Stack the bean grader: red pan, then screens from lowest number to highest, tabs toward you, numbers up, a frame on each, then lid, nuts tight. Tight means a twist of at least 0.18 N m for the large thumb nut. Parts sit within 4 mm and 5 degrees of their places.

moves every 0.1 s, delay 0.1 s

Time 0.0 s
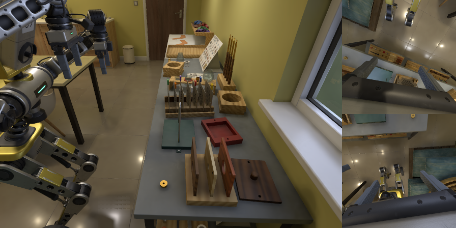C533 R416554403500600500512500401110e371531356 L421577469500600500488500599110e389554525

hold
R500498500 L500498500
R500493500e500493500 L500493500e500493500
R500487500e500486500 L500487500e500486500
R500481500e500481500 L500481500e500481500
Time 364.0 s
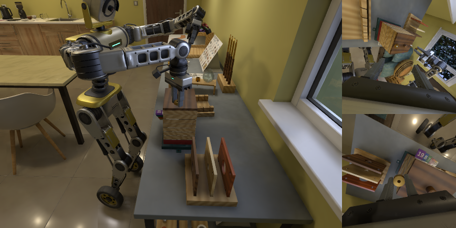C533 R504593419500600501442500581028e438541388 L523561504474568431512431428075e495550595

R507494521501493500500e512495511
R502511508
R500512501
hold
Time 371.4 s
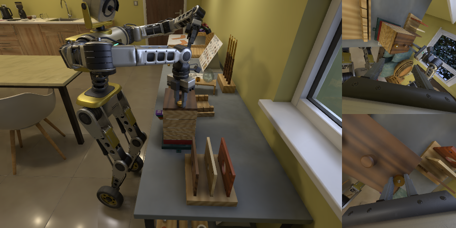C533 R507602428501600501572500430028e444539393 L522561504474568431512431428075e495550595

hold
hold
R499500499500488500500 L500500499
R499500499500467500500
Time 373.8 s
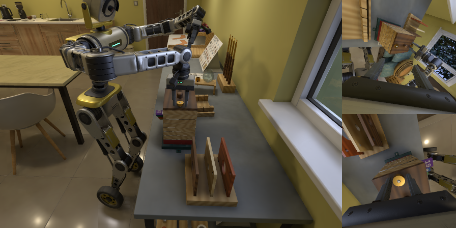C533 R507602428500600501400500506040e444546391 L523561504474568431512431428075e495550595

R500500500500447499500
R500500499499447499500
R500500500499448500500
R500500501500448500500
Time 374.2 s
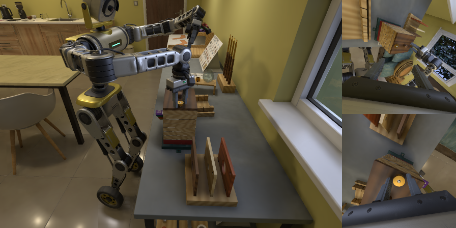C533 R507602428501600501425501434040e444547391 L523561504474568431512431428075e495550595

R500500500500448500500e500500500
R500500499500448499500
R500499500500459499500
R500500500500480500500
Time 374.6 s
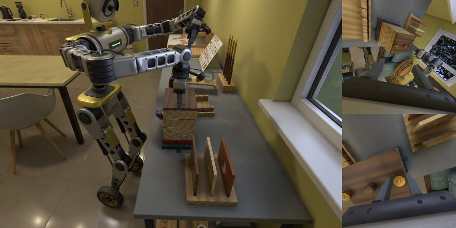C533 R507602428501600501491502400040e444548391 L523561504474568431512431428075e495550595

R500500500
hold
R500500501500500500460
hold
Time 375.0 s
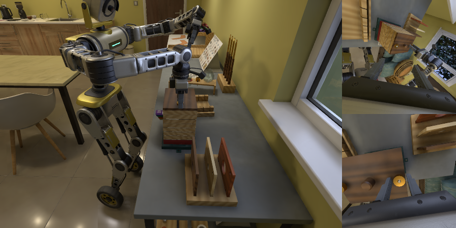C533 R507602428500600501501501400040e444548391 L523561504474568431512431428075e495550595

R500500500
hold
R500500501500512500500
R500500501500533500500
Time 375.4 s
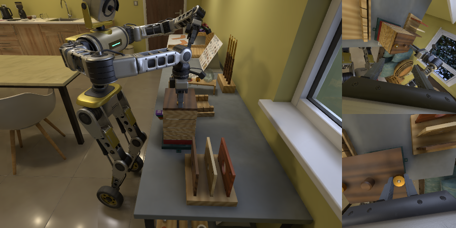C533 R507602428500600501499501400028e444548391 L523561504474568431512431428075e495550595

R500500501500547500500e499495500
R500500501501552501500
R500500501501553501500
R500500501500553501500
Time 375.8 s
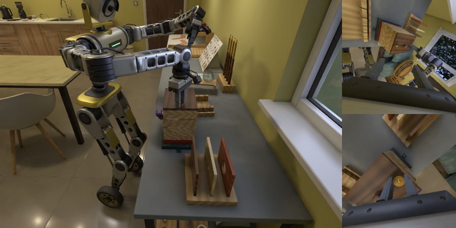C533 R507602428500600501436501423028e444547391 L523561504474568431512431428075e495551595

R500500501500553500500
R500500501500553500500
R500500501501552500500
R500500501501552500500e501496501
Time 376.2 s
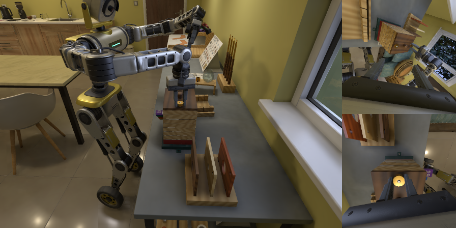C533 R507602428501600501400501491028e444547391 L523561504474568431512431428075e495550595

R500500500501553501500
R500500500501553501500
R499500500501553501500
R499500500501553501500
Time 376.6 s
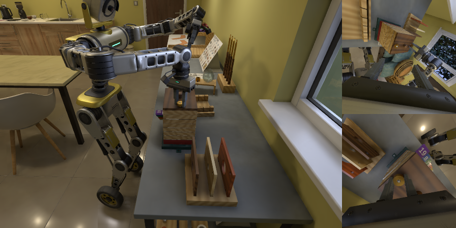C533 R507602428501600501424501564027e444545391 L523561504474568431512431428075e495550595

R499500500501553501500e500494501 L500500499
R499501500501553501500
R499501500502553501500
R499501500502552501500
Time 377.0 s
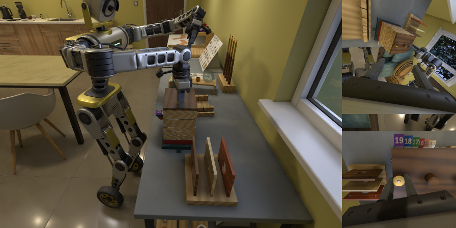C533 R507602428501600500492500600027e444543392 L523561504474568431512431428075e495550594

R499501501502552501500 L499500501
R499501501501553501500
R499501501501553501500
R499501501501553501500
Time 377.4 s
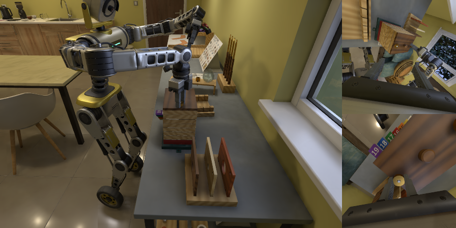C533 R507602427501600500565499576027e444543392 L522561504474568431512431428075e495550595

R499501502501552500500e500495501
R499501502501552500500
R499500502502553501500
R500500502502553501500
